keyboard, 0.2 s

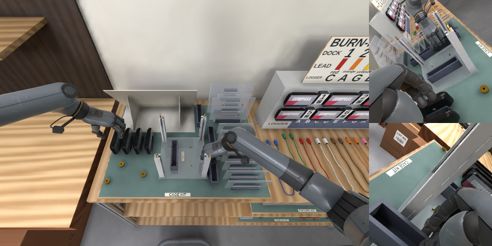R 117 721 342, 0 100 0, -100 0 -3, 1, tips 17 37 124, 24 54 125, 6 54 124, -13 53 121. L -292 565 386, 0 100 0, -99 0 -17, 51, tips 17 -13 124, 27 -80 125, 6 -80 125, -16 -80 121. Base. Head -1 52. Camera 775, 0 78 62, 100 0 0

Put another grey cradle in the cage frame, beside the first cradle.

R> r17 x1
